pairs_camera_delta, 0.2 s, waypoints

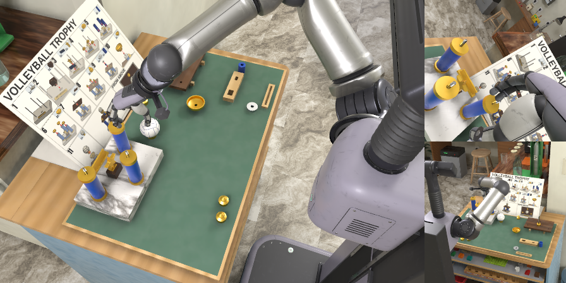R -184 -44 823, 2 56 82, -100 -3 4, 52, tips 12 7 104, 19 71 105, 5 71 105, -9 33 55. Base. Camera 866, -1 -56 -83

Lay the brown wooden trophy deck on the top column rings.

position x=+11 y=-27 z=+18 rotation rx=+0.0 ry=+5.9 rz=+8.7 grip=+1 thumb thumb_x=-1 thumb_y=+0 thumb_z=+0 index index_x=+0 index_y=+0 index_z=+0 middle middle_x=+0 middle_y=+0 middle_z=+0 ring ring_x=+0 ring_y=+0 ring_z=+0 | base forward=+0 left=+0 turn_left=+0.0
